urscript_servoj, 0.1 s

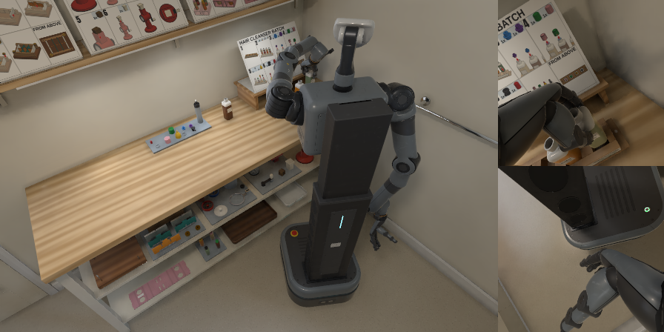R joints -22 20 -51 46 29 -41 -19, -118 -299 467, -80 -39 -46, 23 52 -82, 96, tips 17 -13 122, 29 106 123, 6 107 125, -18 107 121. L joints 96 10 -95 32 -103 62 -97, 733 -76 1013, 8 -15 -99, -87 -49 0, 40, tips 17 -18 123, 26 -74 125, 6 -74 125, -14 -43 56. Torso joints 705. Base. Camera -859 382 1896, 71 -2 -70, -10 -99 -8
servoj([-0.3843, 0.3535, -0.8846, 0.7994, 0.5075, -0.7130, -0.3335]) # right
rq_move(0) # right
set_thumb([0.017, -0.013, 0.122]) # right
set_index([0.029, 0.106, 0.123]) # right
set_middle([0.006, 0.107, 0.125]) # right
set_ring([-0.018, 0.107, 0.121]) # right
servoj([1.6805, 0.1662, -1.6575, 0.5568, -1.8028, 1.0843, -1.6986]) # left
rq_move(149) # left
set_thumb([0.017, -0.018, 0.123]) # left
set_index([0.026, -0.074, 0.125]) # left
set_middle([0.006, -0.074, 0.125]) # left
set_ring([-0.014, -0.043, 0.056]) # left
set_torso([0.705])
set_base([0.000, 0.000, 0.0000])

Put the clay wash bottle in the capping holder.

servoj([1.6807, 0.1710, -1.6656, 0.5735, -1.8118, 1.0821, -1.6822]) # left
rq_move(188) # left
set_thumb([0.020, -0.044, 0.116]) # left
set_index([0.025, -0.060, 0.122]) # left
set_middle([0.006, -0.060, 0.121]) # left
set_ring([-0.013, -0.043, 0.056]) # left
set_base([0.000, 0.000, 0.0004])
